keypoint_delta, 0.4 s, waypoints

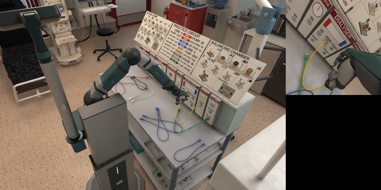R 290 942 1039, 12 99 -12, 86 -5 51, 20, tips 16 23 106, 17 71 107, 7 44 74. Base. Camera 1978, 0 64 77, 100 0 0

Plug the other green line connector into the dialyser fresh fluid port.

R518507484477502575496497550t500500500i500500500m500500500 B500500500
